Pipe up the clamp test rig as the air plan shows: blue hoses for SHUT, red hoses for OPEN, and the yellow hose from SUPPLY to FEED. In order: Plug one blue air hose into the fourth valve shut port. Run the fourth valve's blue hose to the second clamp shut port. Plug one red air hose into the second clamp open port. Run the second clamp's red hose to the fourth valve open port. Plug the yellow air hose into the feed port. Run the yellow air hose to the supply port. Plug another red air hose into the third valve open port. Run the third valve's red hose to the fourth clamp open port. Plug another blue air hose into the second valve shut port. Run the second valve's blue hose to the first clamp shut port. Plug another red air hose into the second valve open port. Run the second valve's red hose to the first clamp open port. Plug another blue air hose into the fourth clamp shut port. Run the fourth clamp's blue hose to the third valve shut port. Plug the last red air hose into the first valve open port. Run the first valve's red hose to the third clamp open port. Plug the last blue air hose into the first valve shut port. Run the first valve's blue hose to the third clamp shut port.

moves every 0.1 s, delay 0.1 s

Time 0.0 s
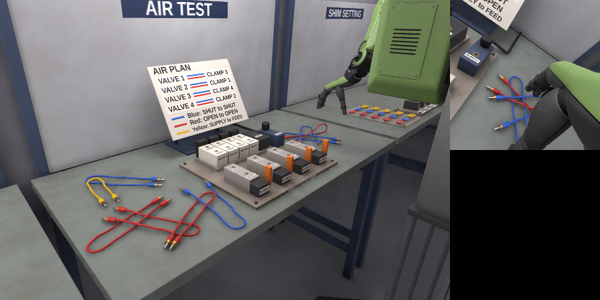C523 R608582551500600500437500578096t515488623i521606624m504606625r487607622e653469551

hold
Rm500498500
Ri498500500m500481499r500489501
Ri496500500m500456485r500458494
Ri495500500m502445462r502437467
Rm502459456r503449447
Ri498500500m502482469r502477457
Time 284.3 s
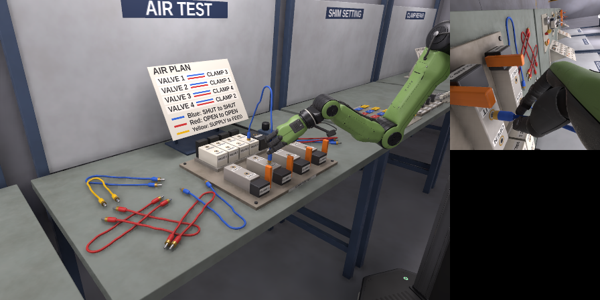C523 R540599486442570541440498420000t517537625i521556626m506533590r490540607e644592507

hold
R500503501500500499500
hold
R500504500500500498500
R500504500
hold
R500504501500500499500
R500505501501500498500
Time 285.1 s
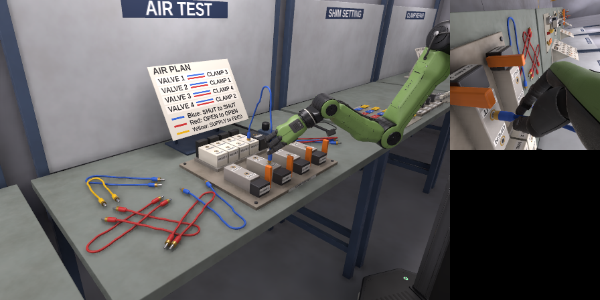C523 R540599486444571542440499420000t517537625i521556626m506533590r490540606e643592507

R500506501
R500507500
R500508500
R500508501
R500508501
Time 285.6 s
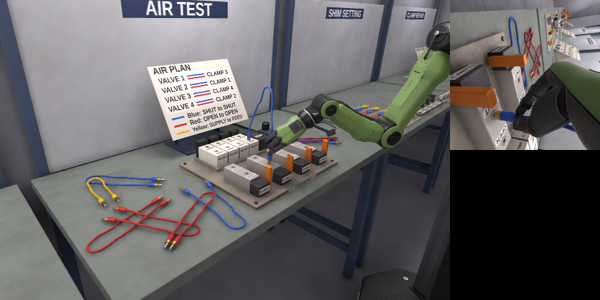C523 R540600486444571542440500420000t517537625i521556626m506533590r490539606e643592506

Ri500498499
hold
Ri500499499
Ri500497498
Ri500496498
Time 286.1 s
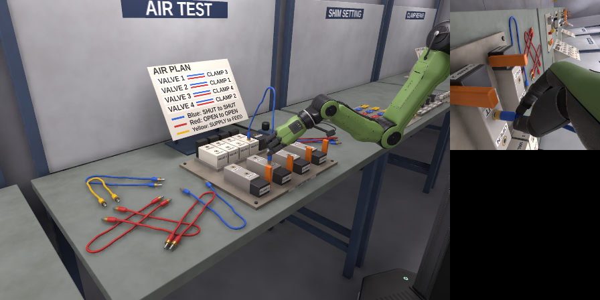C523 R540600486444571542440500420000t517537625i521557626m506533590r490539605e643592507

R500508501i500497499r500498499
R500509501i500496499
R500510501t500504499i499494499
R500511501i499493499
R500512501i499493499
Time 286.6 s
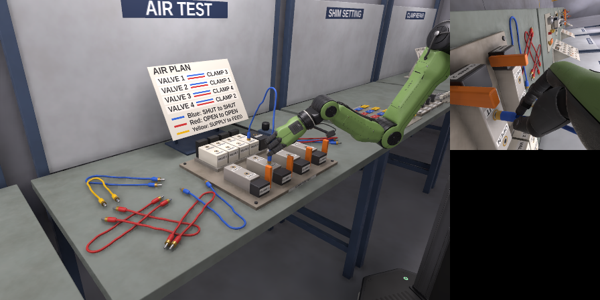C523 R540601486444571542440500420000t517537625i521555626m506533590r490539605e643592507

R500511501i500492498
R500512501i500493497
R500513501i501498499
R500514501i501503500
R500514501t501510497i502504500
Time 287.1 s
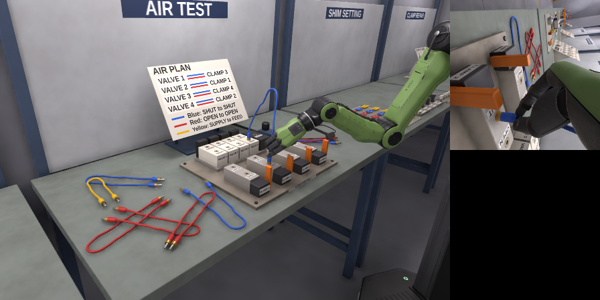C523 R540602486443571542440499420000t517536625i521555626m506532590r490538605e643592507

R500514501t502513495i501504500
Rt503516494i500500499
Rt504518493i498496498
R499511500t504519493i497493498
hold
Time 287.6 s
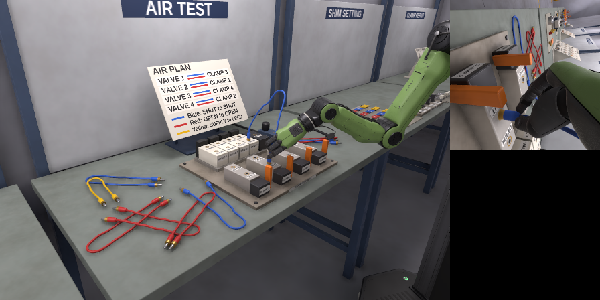C523 R540603486443571542440499420000t516540624i521559626m505533590r490537603e644592507

Rt505490500i501505500r499507507
Rt510484499i503507500r499512509
Rt514485498i504507500r499512509
Rt506486499i502505500r500513508
Rt497498501i499500500r500514507
R500500500t493503502r499515506
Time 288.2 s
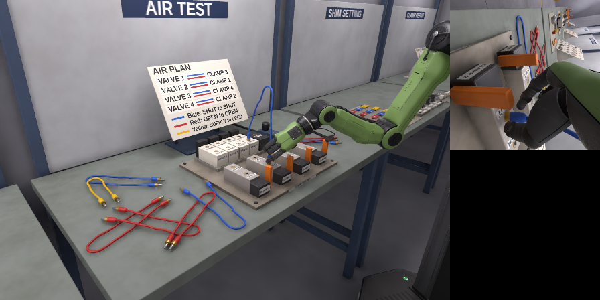C523 R540606486445572542440501420010t528524622i524566626m506533590r489549613e644593507

Rt494506502i498498500r499515505
Rr499515504
Rr499514502
Rr499513501
Rt499500500
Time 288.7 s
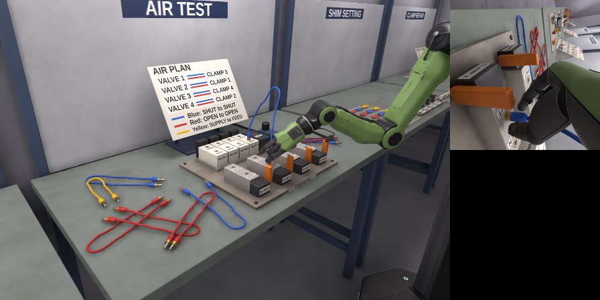C523 R540606486445572542440501420006t521528625i521565626m506533591r488573622e644592507

Rr500504500
hold
hold
hold
hold
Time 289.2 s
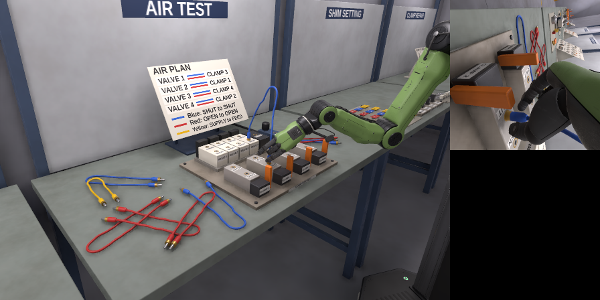C523 R540606486445572542440501420006t520528625i521565626m506533591r488581622e644592507

R499500499
hold
hold
hold
hold
hold
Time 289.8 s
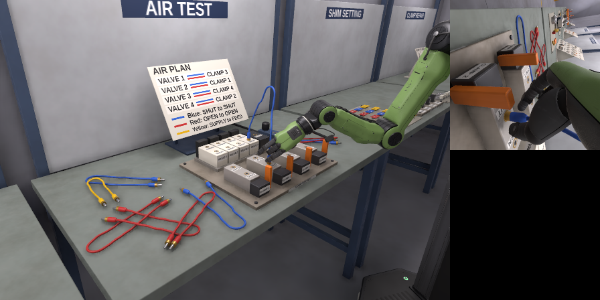C523 R540606486445572542440501420006t520528625i521565626m506533591r488581622e644592507

R500501500500500500500t500508500i500492500
hold
hold
Ri500496499
Rt500505499i499494498
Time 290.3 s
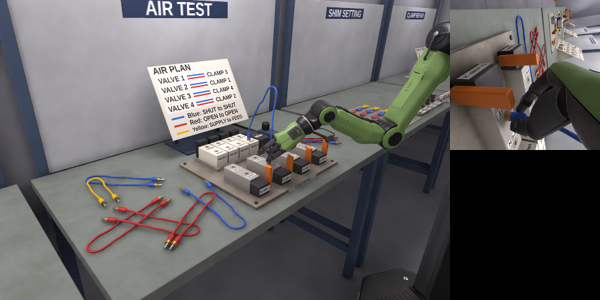C523 R540606486445572542440500420000t520534625i521559626m506533591r488581622e644592507

Rt500507498i499492497
Rt499509497
Rt499510497i499491497
Rt499511496i499490496
Rt499512496i499489496
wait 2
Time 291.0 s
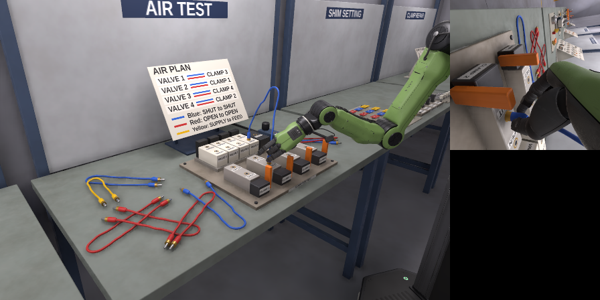C523 R540606486445572542440501420000t520535625i520559626m506533591r488581622e644593507

hold
R499498500
hold
R500497500
R500496499
R500495499
R500495500
R500496500
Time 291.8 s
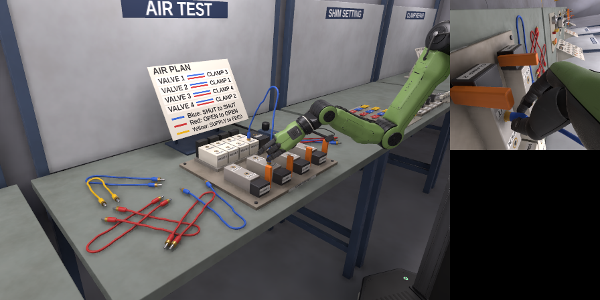C523 R540605486445572542440501420000t520535625i520559626m506533591r488581622e644592507

hold
hold
hold
Rt502492500i500508500r500509500
Rt503482499i499508500r500517499
Rt505482499r500517499
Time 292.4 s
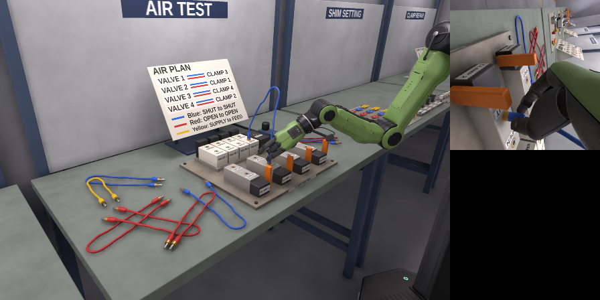C523 R540605486445572542440501420000t521534625i520559626m506533591r488583622e644592507

Rt501487499i500508500r499517498
Rt498500500i501504500r498516496
Rt496506501i501502500r498516495
Rr498516494
Rr498516493
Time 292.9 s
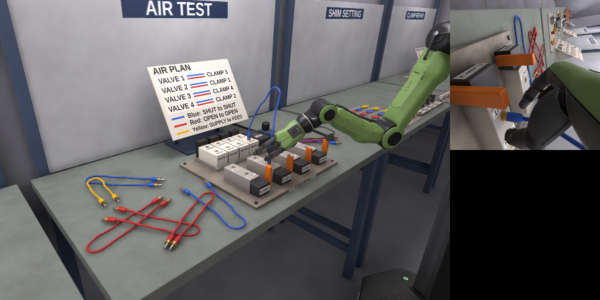C523 R539604486445572542440500420017t522520624i520569626m506533591r486611618e644592507

Rt499502500r498515491
Rr498515490
Rr499511492
Rr500507495
R500499499r500505497
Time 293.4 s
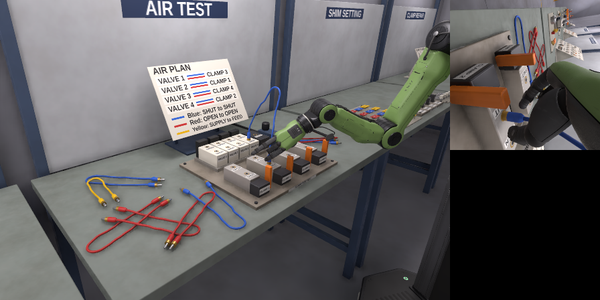C523 R540604486445572542440501420012t520524625i521569626m506533591r483635605e644592507

R501496498r500504498
R503492497r499504497
R506488496499500500500r499505496
R508485495499499500500
R509482493499499500500r500502498
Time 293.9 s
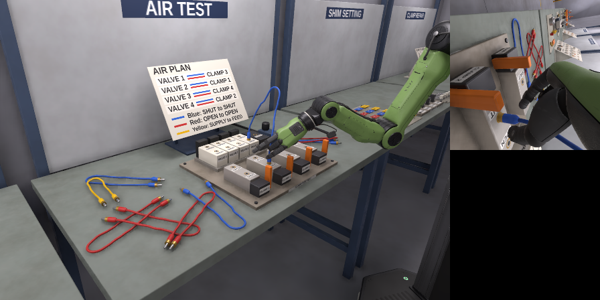C523 R541601485445572541440500420012t520524625i521569626m506533591r482643599e644592506

R510480492499499499500
R510478492499499499500r500502497
R510478492499498500500r500504494
R510479493
R508481494499499499500
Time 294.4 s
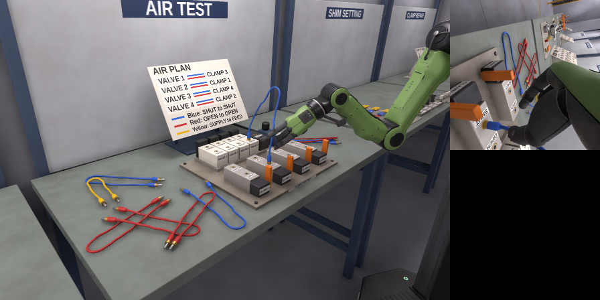C523 R546590481444573539442499418012t520524625i521569626m506533591r482644599e643592502

R506483495
R505486496499499500500
R504488497
R504491497
R502495498
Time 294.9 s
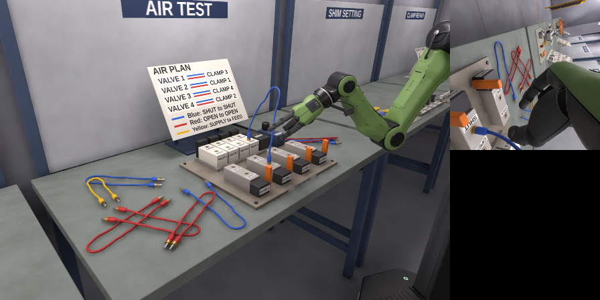C523 R550582478444574536444498417012t520524625i521569626m506533591r483645598e641591499

hold
R500500500
hold
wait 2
R504499500499501499500
R509498501498502498500
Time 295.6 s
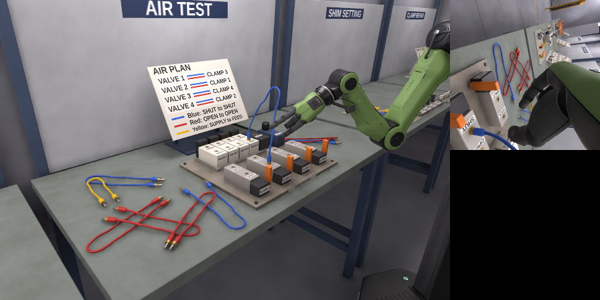C523 R550580478443574536444497417012t520524625i521569626m506533591r483645598e641590498

R513497502497502497500
R516496503497503497500
R519494505496504497500
R522494507495505496500
R526494510495507495500
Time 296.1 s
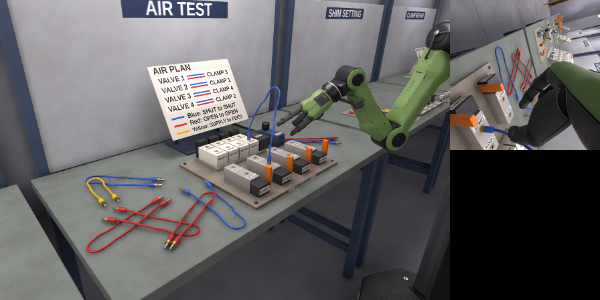C523 R558579479449579534440496420012t520524625i521569626m506533591r483645598e643591499

R528494513494509494500
R527495518494511494500
R525496522495512495500
R519499524497513496500
R513502526498513496500
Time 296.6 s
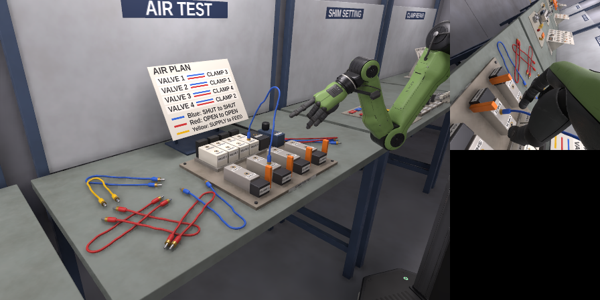C523 R573576487463586534426494433012t520524625i521569626m506533591r483645598e645593506

R508504528499514496500
R505505529499515498500
R504504530499515499500
R503503530500514500500
R502502530500514501500
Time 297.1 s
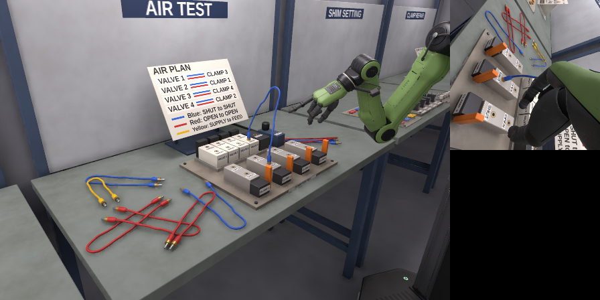C523 R578578503477589539411496455012t520524625i521569626m506533591r483645598e646592522

R502501529499514502500
R503501527499514502500
R503501526498514502500
R503500524498514503500
R503499523498513503500
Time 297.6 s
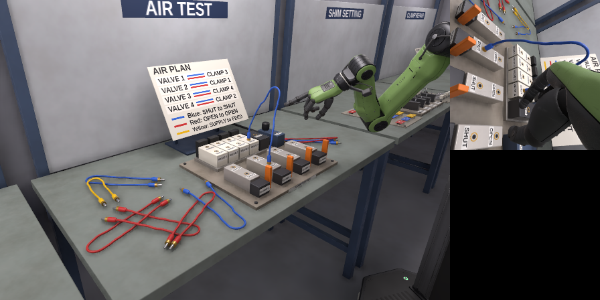C523 R580579518485590542402493480012t520524625i521569626m506533591r483645598e648587540

R503500521498513504500
R503500520497513504500
R503500518497512504500
R503500517497512504500
R503500517497512505500
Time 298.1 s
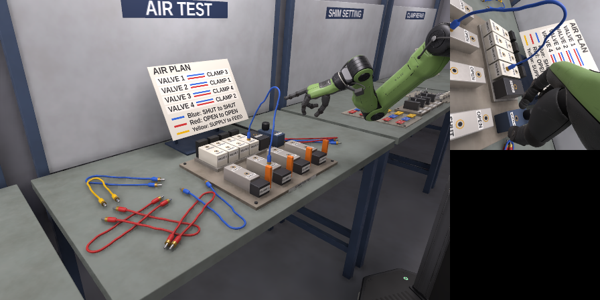C523 R581579529489591540401485505012t520524625i521569626m506533591r483645598e651581554

R503500516497512505500
R503501515496511505500
R503501514496511505500
R503501514496511506500
R504502514496511506500
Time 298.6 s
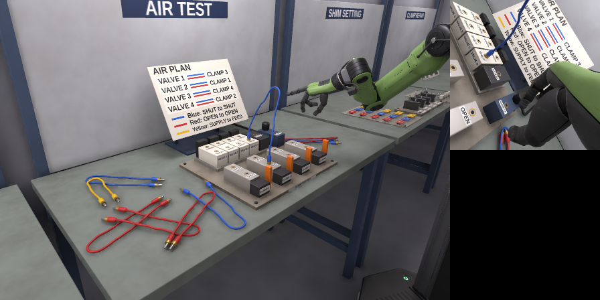C523 R583580537488593536407477528012t520524625i521569626m506533591r483645598e654573564

R504502513496510505500
R504501512496510505500
R503502511496510506500
R503502511496510506500
R503503511496510506500
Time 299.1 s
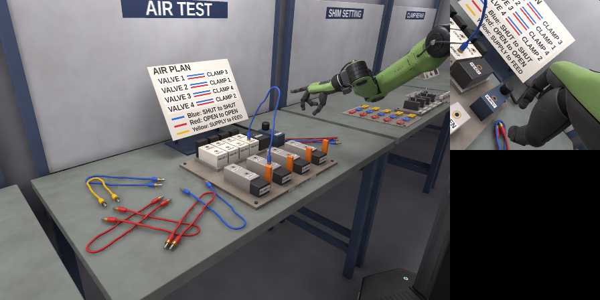C523 R585581544485594531417470548012t520524625i521569626m506533591r483645598e657566572

R503503510496509507500
R502503509496509507500
R502503509496509507500
R502503509496508507500
R501503509496508507500
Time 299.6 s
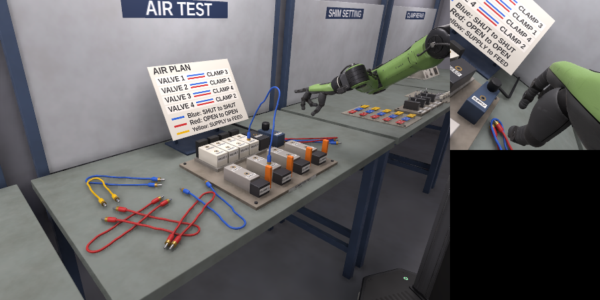C523 R586583550478594526431466564012t520524625i521569626m506533591r483645598e660559578

R501504508495508507500
R501504508495508508500
R501504508495508508500
R500505508495508507500
R500505509495508507500
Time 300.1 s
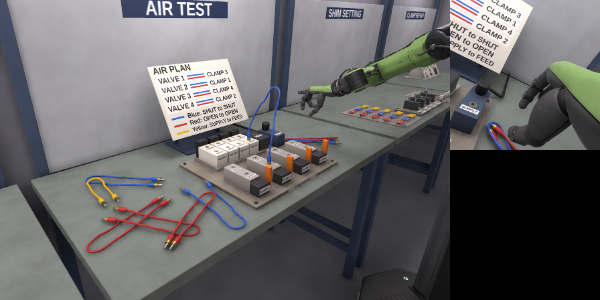C523 R586585554468592522447464577012t520524625i521569626m506533591r483645598e662552582

R500505509495508508500
R499506509495507508500
R499506509495507508500
R499506509494507508500
R499506509494507508500
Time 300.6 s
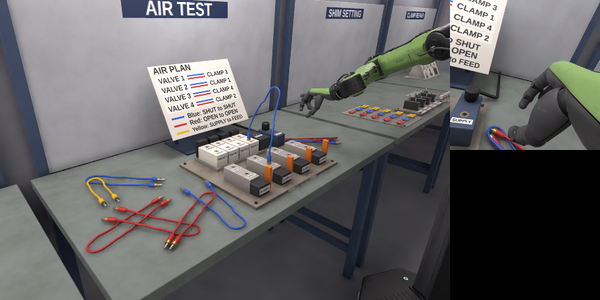C523 R585588559458589517464466587012t520524625i521569626m506533591r483645597e662546585

R499506510494507508500
R499505510495507508500
R499505508495506507500
R499505507495505507500
R500505507495505507500
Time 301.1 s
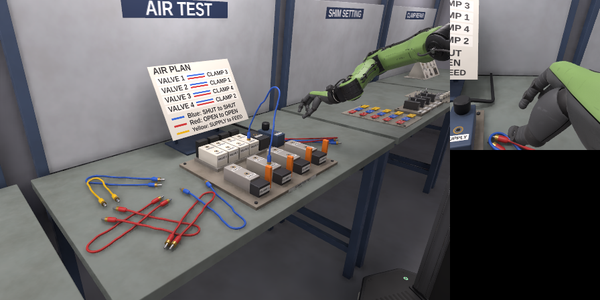C523 R584591564447583514480472594012t520524625i521569626m506533591r483645597e662541587

R500504507496505506500
R499503506497504505500
R499504505497504504500
R500503504497503504500
R500502504497503504500
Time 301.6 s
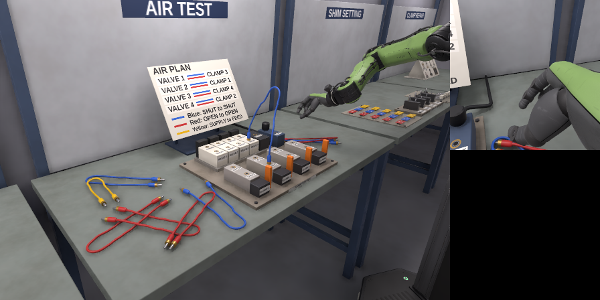C523 R583593568439578512491478597012t520524625i521569626m506533591r483645597e662538588

R500502503498502503500
R500502502499501502500
R500501501500501501500
hold
R500500500
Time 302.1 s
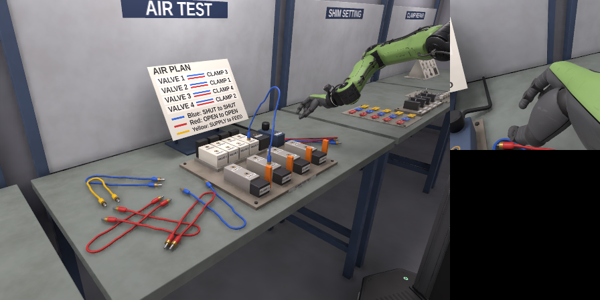C523 R583594569436576512495481598012t520524625i521569626m506533591r483645597e662536588

hold
hold
R500505499e500505500
R500513499e500513500
R500521499500500500500e501521500
R499525500e502524500
